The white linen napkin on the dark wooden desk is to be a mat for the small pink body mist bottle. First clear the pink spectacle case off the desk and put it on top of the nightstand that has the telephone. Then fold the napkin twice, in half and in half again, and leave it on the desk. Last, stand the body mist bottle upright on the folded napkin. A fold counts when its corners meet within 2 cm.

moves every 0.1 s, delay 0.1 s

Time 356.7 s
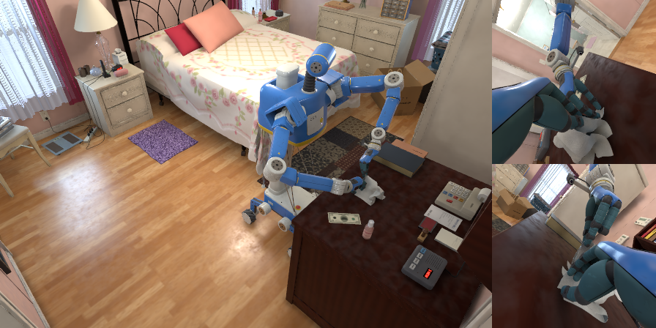C542 R644820556538590522578456544021t516530624i521567625m504566625e530767540 L653802568505592460570525567000t513460625i516447626m506455563e700718663

R496500498t499494501 L500494501
R496500497t499493501 L500494501
R496500497 L500494501
Rt499493501
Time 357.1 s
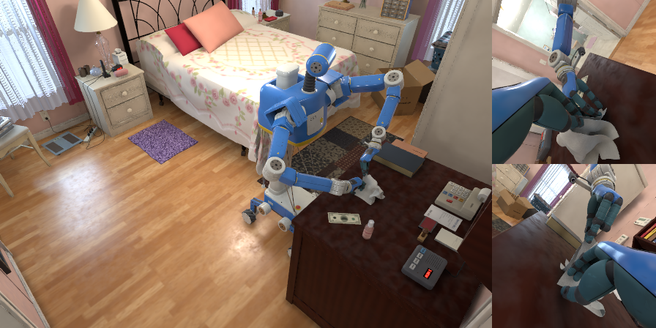C542 R643820556538590522578456544022t515530624i521567625m504566625e529767540 L654801568505592460570525567000t513460625i516447626m506455563e699716663

Rt499493501
hold
Rt499493501
hold
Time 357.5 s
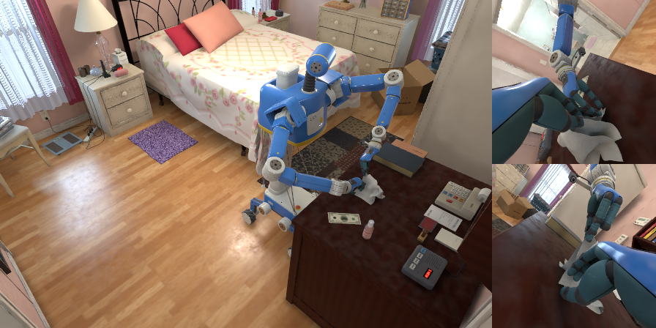C542 R643820555538590522578456544023t515528624i521567625m504566625e528767541 L654800568505592460570525567000t513460625i516447626m506455563e699715663

Rt499493501
R498499499 L498500500
R497495498t499492501 L497502498
R494491497 L496505497499500500500
R492487497e494489499 L496507497498500501500
R489486497t501504499 L496507498498501502500
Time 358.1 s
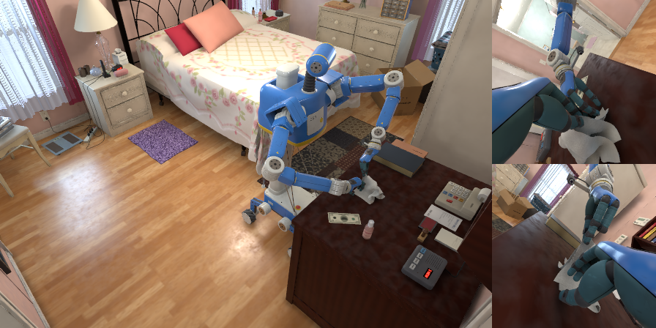C542 R642819554538590522578456544030t514522625i521567625m504566625e527766541 L653802567505592460570526567000t513460625i516447626m506455563e699716662

R488486497t501506499 L497507498498501502500
R489490498 L496508498498501501500
R493492499 L497507498498500501500
R496496500 L498504499
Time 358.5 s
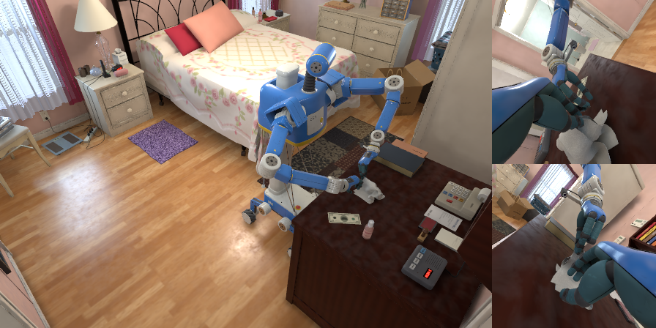C542 R637814552538590522578456544025t515526624i521567625m504566625e523761541 L651805565502591458570529565000t514460625i516447626m506455563e701723661

Rt500501500 L499501500
hold
hold
hold
